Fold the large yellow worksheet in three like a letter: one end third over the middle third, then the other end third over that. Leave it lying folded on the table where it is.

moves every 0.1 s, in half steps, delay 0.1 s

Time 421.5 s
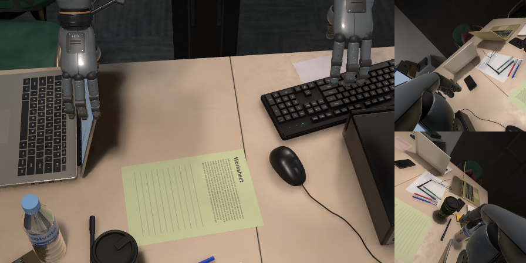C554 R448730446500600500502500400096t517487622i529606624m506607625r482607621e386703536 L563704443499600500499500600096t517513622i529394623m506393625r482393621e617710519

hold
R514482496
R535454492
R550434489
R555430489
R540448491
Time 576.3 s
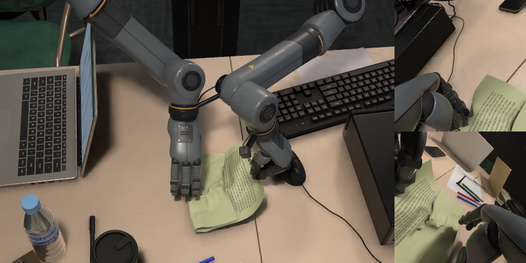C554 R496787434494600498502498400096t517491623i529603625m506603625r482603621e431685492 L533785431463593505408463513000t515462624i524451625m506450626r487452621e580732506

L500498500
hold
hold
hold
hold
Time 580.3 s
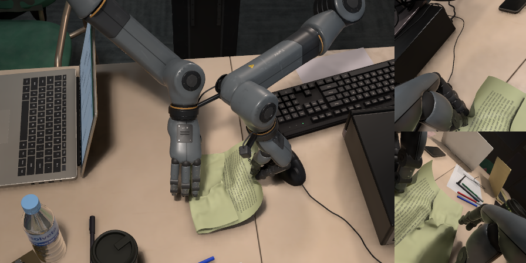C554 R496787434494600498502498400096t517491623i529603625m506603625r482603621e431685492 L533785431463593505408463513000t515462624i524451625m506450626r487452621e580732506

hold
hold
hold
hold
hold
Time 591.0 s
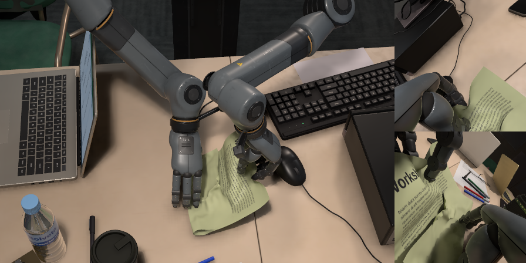C554 R496796433493600498504498400096t517491622i529605624m506606625r482607621e435692491 L527781430463593499407463500016t517469624i525437625m506437624r486437621e574731504

hold
Rm500499501
hold
hold
Rt500502501
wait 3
Ri500501500
hold
Ri500501500m500500499
Rm500500499
hold
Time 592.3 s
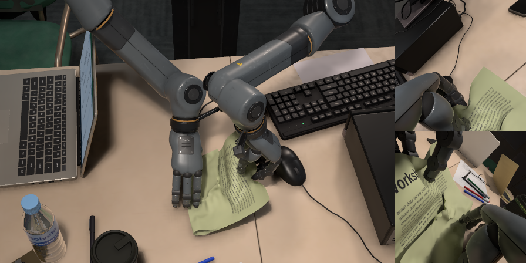C554 R496796433493600498503498400096t517491622i529606624m506606624r482607621e435692491 L527781430463593499407463500016t517469624i525437625m506437624r486437621e574731504

hold
Rm500500501
hold
hold
Rt501501500
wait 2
Rt501502501
Ri500501500
Rm500501500
Rt501501500
Rt501501500
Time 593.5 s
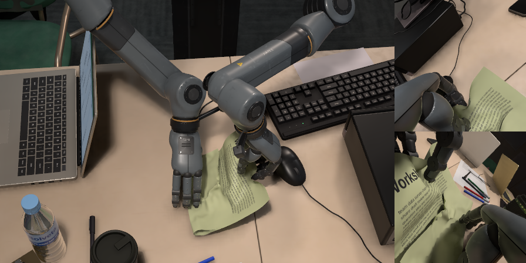C554 R496796433493600498504498400096t517491622i529606623m506606625r482607621e435692491 L527781430463593499407463500016t517469624i525437625m506437624r486437621e574731504

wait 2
Rm500501499
hold
L496496498501498502500t500501500i500499500m500499500r500499500
Rm500499500 L486490497501494502500
Ri500499500 L478486495501494502500t500502500i500498500m500498500r500498500
L478488495501494502500i500499500
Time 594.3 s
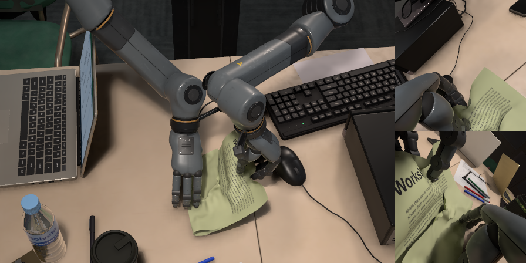C554 R496796433493600498504499400096t517491622i529606623m506607624r482607621e435692491 L526780429462592499408462498017t517470624i525436625m506436624r486436621e573731504

L478490495498494501500t500502500i500498500m500498500r500498500
Rm500500501 L478490495498496501500
L478492495499498503500t500502500i500498500
L478494495499498503500m500499500r500499500
L480496494501498502500
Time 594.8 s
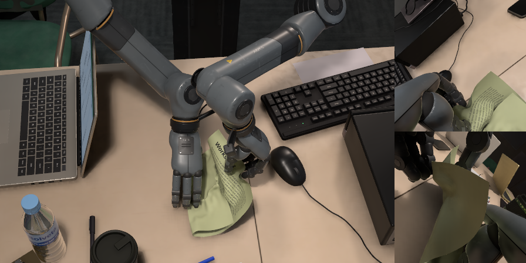C554 R496796433493600498504498400096t518491622i529606623m506607625r482607621e435692491 L519777428460592497409460494023t517473624i525433625m506434625r486434621e567729502

L485498495501498502500
L491500496
hold
hold
hold
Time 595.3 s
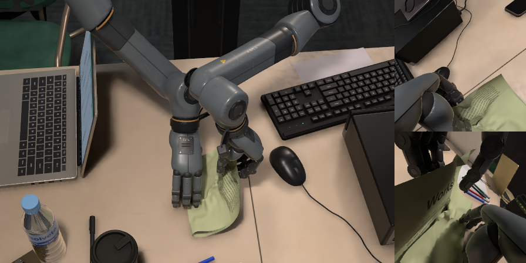C554 R496796433493600498504498400096t518491622i529606623m506607625r482607621e435692491 L516777428459591497409459493024t517473624i525433625m506433625r486433621e565728501

hold
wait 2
Rt500502500
hold
Rt500502501
hold
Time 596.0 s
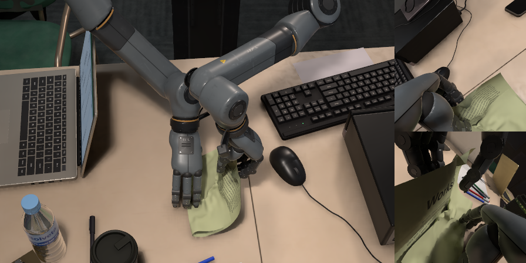C554 R496796433493600498504498400096t517491622i529606623m506607625r482607621e435692491 L516777428459591497409459493024t517473624i525433625m506433625r486433621e565728501

hold
hold
Rt501501500
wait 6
Rm500499499
hold
hold
hold
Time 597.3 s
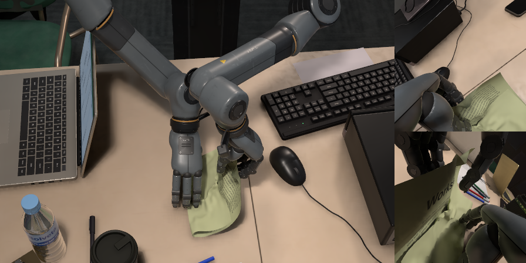C554 R496796433493600498504499400096t517491622i529606623m506606624r482607621e435692491 L516777428459591497409459493024t517473624i525433625m506433625r486433621e565728501

Rm500501501
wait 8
Rm500501500
Rt500502500
hold
hold
Rt500501500m500501500
hold
hold
hold
hold
Rt501501501
hold
Ri500499500
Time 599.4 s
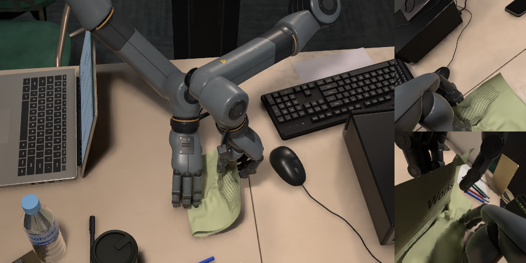C554 R496796433493600498504498400096t517491622i529606623m506607625r482607621e435692491 L516777428459591497409459493024t517473624i525433625m506433625r486433621e565728501

Ri500500501
Rt501502500
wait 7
Rm500499501
hold
hold
Rm500499500
hold
hold
hold
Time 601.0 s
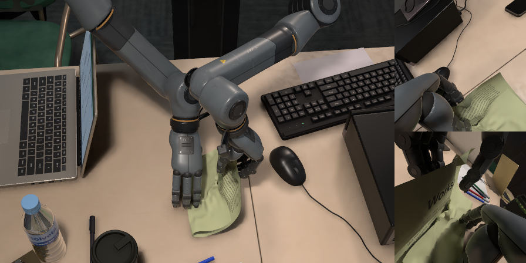C554 R496796433493600498504498400096t517491622i529606623m506607625r482607621e435692491 L516777428459591497409459493024t517473624i525433625m506433625r486433621e565728501

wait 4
Li500501500
L492500498499500503500i500500499m500499500r500499500
Rm500498500 L483502496499500506500t500501500i500499500
L479502497500500507500e494494499
L482502497500500507500m500499500
L485504498500500507500
Ri500499500 L486508497499500510500t500501500r500499500
